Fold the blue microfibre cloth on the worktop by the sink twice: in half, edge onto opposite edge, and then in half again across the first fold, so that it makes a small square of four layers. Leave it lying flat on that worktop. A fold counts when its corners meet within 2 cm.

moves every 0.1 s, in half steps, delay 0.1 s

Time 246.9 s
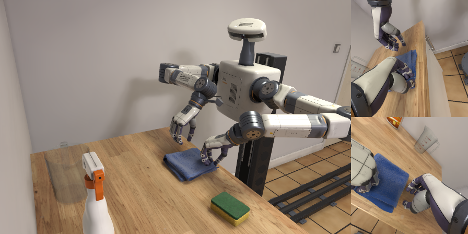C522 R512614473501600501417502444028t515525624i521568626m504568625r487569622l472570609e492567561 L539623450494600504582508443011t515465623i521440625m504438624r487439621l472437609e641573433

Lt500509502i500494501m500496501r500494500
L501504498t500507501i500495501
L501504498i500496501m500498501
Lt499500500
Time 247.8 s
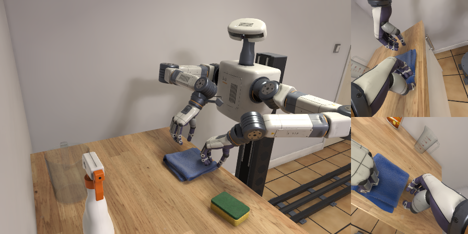C522 R511614473501600501417502444028t515525624i521568626m504568625r487569622l472570609e492567561 L539624450494600504582508443017t515467623i521436625m504435625r487437622l472436609e641573434

Lt500497499r500503500l500501500
Lt500501501i500501500
L501502498t499503501i500499500m500499500l500501500
L501492498t499503501m500499501
L504480495t500503501l500501500
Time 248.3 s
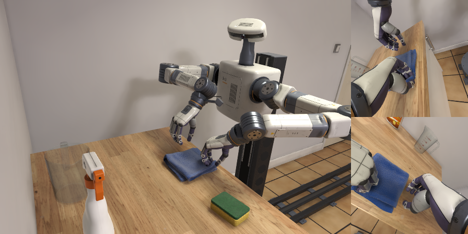C522 R511614473501600501417502444028t515525624i521568626m504568625r487569622l472570609e492567561 L539623450494600504582508443012t516465623i521438624m504437624r487439622l472438609e641573434

L505468491500500500500i500499501
L505462484500500503500t500502501r500501500
L505466481502500504500
L503476480503500505500m500501500r500501500l501501500
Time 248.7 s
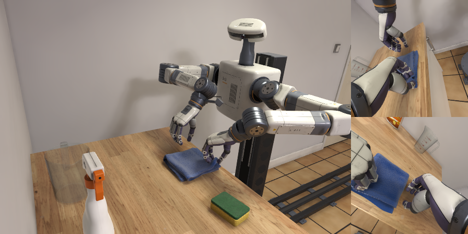C522 R511614473501600501417502444028t515525624i521568626m504568625r487569622l472570609e492567561 L540617448493600505582509443017t515468624i521436625m504436625r487441622l472438609e643570434

L503488487r500501500
Lt500503500i500499500m500499500r500494500l500494500
L500500500
Lt500503500
